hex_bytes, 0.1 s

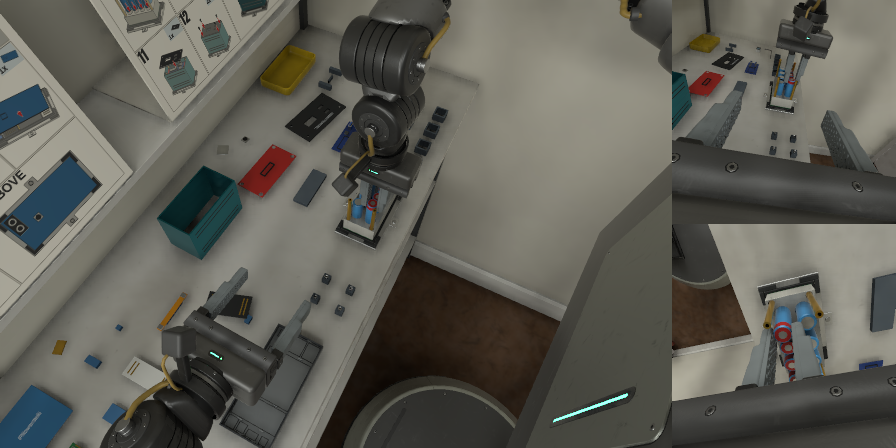R 77 642 427, 0 100 0, -89 0 45, 17. L -69 548 221, 46 20 86, 88 0 -47, 82. Base. Camera 1585, 2 86 51, 100 -2 0

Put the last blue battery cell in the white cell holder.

800800800800800800EAC800800800800800800416800800800
